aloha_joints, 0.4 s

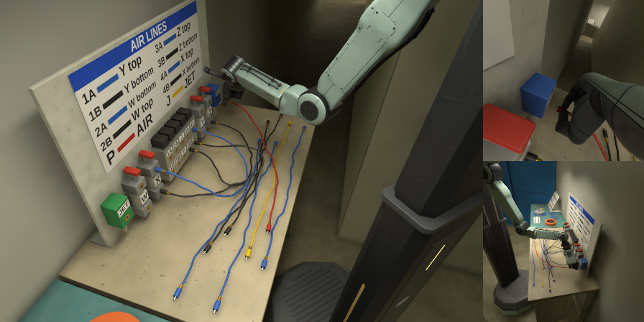R joints -17 19 76 -29 -68 76, 716 109 97, 22 19 -96, 65 -76 0, 0, tips 22 43 129, 24 69 131, 8 54 75, -14 52 67. Torso joints 822. Base. Camera -316 602 762, 66 -36 -66, -48 -88 0
[-0.289, 0.335, 1.334, -0.512, -1.179, 1.326, 0.00, 0.022, 0.043, 0.129, 0.024, 0.069, 0.131, 0.008, 0.054, 0.075, -0.014, 0.052, 0.067, 0.822, 0.000, 0.000, 0.000]

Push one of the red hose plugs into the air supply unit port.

[-0.307, 0.378, 1.272, -0.529, -1.175, 1.355, 0.00, 0.023, 0.054, 0.123, 0.026, 0.058, 0.125, 0.008, 0.054, 0.076, -0.014, 0.052, 0.067, 0.822, 0.000, 0.000, 0.000]
